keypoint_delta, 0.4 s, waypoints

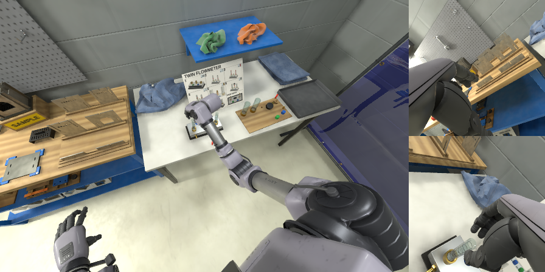R -66 638 448, -2 100 1, -76 -2 65, 30, tips 15 25 124, 23 70 125, 5 69 125, -11 40 66, -27 37 59. L -422 598 -53, -35 88 33, 49 47 -73, 96, tips 15 12 123, 26 -105 124, 5 -106 125, -16 -106 122, -40 -102 103. Base. Head -39 62. Camera 1614, 0 88 47, 100 0 0

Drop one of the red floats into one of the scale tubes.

R560501460491500509509501493t500511498i500494498m500494498r500500498l500500499 L500500500500499499500500500 B500500500
